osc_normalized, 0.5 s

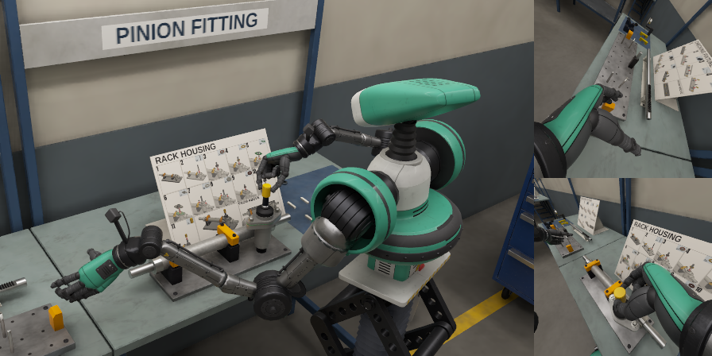R 368 65 234, -18 60 -78, 95 30 1, 11, tips 16 30 123, 15 68 125, 7 45 63, -10 43 56, -22 42 51. L 524 608 163, 88 -3 -48, 13 -95 30, 96, tips 15 12 123, 21 -106 124, 4 -106 125, -13 -107 122, -28 -104 102. Base. Camera -489 1260 1091, 51 -71 -49, -78 -62 8

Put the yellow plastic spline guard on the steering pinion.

[0.086, -0.447, 0.185, 0.018, 0.005, -0.015, 0.39, -0.008, -0.061, 0.008, 0.000, 0.046, 0.001, 0.000, -0.004, 0.058, 0.001, -0.009, 0.034, 0.000, -0.019, 0.049, 0.000, 0.000, 0.000, 0.000, 0.000, 0.000, -1.00, 0.000, 0.000, 0.000, 0.000, 0.000, 0.000, 0.000, 0.000, 0.000, 0.000, 0.000, 0.000, 0.000, 0.000, 0.000, 0.000, 0.000, 0.000]
